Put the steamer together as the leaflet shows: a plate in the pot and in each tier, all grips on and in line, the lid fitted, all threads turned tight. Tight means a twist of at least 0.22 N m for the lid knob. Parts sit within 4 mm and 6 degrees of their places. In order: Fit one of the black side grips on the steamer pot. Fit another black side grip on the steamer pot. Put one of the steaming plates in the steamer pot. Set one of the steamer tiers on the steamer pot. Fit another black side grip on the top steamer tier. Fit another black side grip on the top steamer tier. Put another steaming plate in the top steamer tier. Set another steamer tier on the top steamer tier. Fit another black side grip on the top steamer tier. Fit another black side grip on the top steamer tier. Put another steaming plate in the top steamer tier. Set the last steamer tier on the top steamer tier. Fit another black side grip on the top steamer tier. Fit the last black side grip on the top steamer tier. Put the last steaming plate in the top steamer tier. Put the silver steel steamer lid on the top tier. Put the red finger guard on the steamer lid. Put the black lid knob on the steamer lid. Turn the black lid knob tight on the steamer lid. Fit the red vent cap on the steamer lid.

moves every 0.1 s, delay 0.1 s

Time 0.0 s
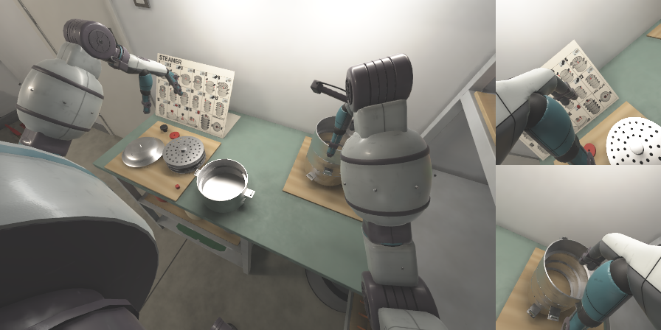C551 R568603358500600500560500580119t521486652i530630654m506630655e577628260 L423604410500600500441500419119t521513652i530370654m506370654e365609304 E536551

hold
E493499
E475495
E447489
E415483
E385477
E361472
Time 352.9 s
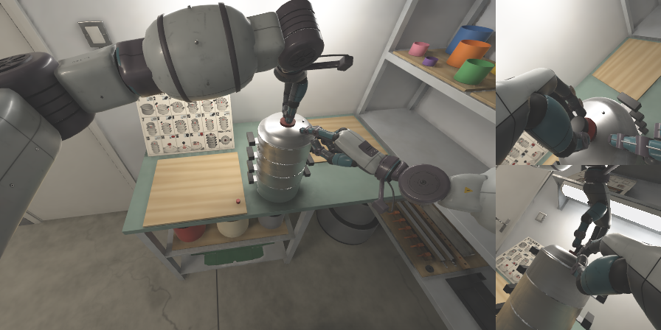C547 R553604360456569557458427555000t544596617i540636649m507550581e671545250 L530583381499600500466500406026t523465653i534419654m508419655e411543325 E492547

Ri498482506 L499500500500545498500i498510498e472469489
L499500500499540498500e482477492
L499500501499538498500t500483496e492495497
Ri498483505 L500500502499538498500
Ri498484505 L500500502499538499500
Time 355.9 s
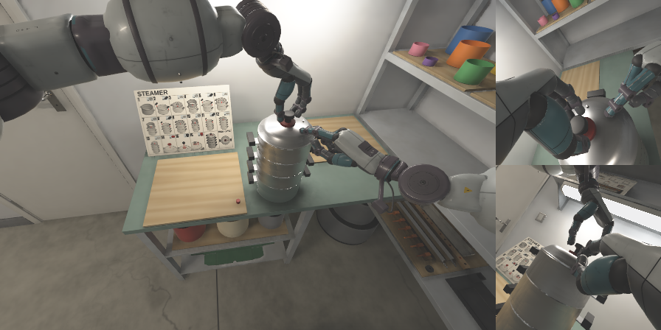C547 R553604361456569558458427555000t544596617i540636649m507550581e671546250 L530582381500600499426500433038t521471654i533413655m509413655e404530322 E492547

L502501502500460500500e517543509
Ri499483506 L501501502500452501500e529541512
L501501502501446501500t500496500i500502500m500503500
Ri499482506 L502499502501442502500t500494500i500505500m500505500
Ri499483505 L502499502501447503500t500494500m500505500
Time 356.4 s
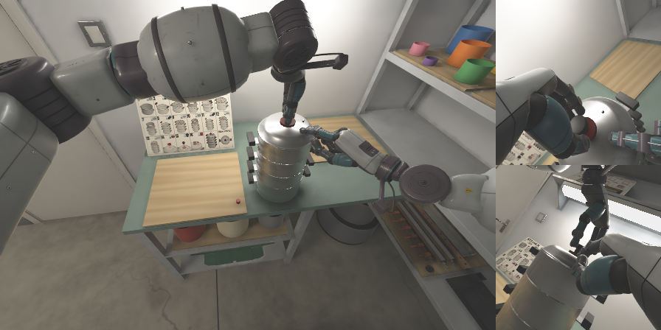C547 R553604360455568558458427554000t544596617i540636650m507550581e671545250 L530582381502600499502499400032t521468654i533415655m509416655e418543328 E492547

Ri499485504 L502501502501470503500t500499500i500505500m500505500
L501501502501497502500i500505500m500501500e506495501
L499501501500524501500t501493498i500502499m500503498
Ri498483505 L498501500500542500500t502485497i500503499m500505498e461502490
L498501500500550500500t502480495i499506498m500509497
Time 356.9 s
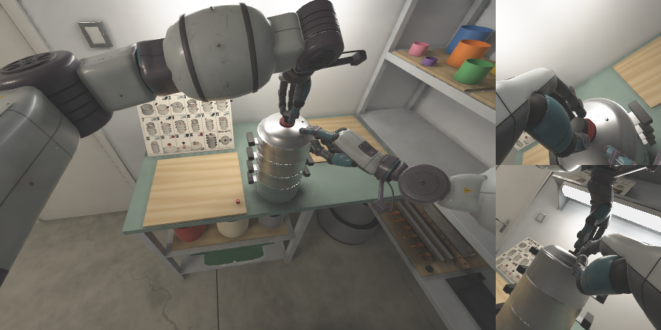C547 R553604360455569558458427554000t544596617i540636650m507550581e671546250 L530583381500600500498500400027t522466653i534419654m509418654e418543328 E492547

Ri498483504 L498500501500552499500t501481495i499507498e461503488
L499501501500549499500t499482495i499508498m499510497e468503489
L499500501500545498500
L499500502499542498500
L499501502499541498500m500510496
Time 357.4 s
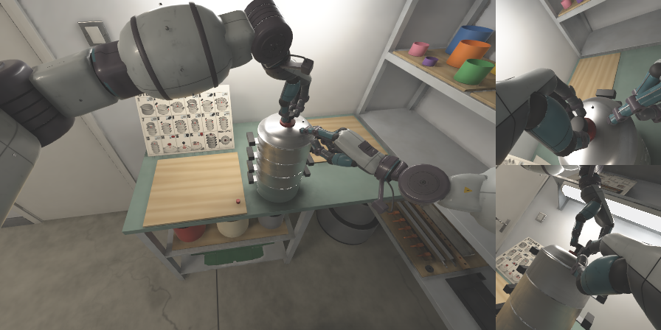C547 R553604360455569557458427555000t544596617i540636649m507550581e671546250 L530583381499600500424500435026t522465653i534420654m508418655e405546323 E492547

L500500502499541499500
L500500502499542499500
L500501502499543499500e521509507
Ri499483505 L500501502499544499500e527502509
L500500502499546500500
